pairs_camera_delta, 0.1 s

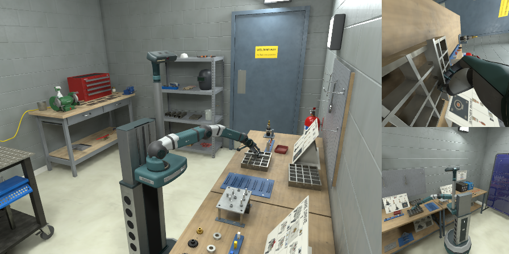R 527 218 1967, 59 80 6, 33 -32 89, 5, tips 15 37 124, 21 57 126, 4 56 126. Base. Camera 900, -3 -95 -32

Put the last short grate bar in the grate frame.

position x=+0 y=+0 z=+0 grip=-4 thumb thumb_x=+0 thumb_y=+4 thumb_z=+0 index index_x=+0 index_y=+0 index_z=+0 middle middle_x=+0 middle_y=-1 middle_z=-1 | base forward=+0 left=+0 turn_left=+0.0
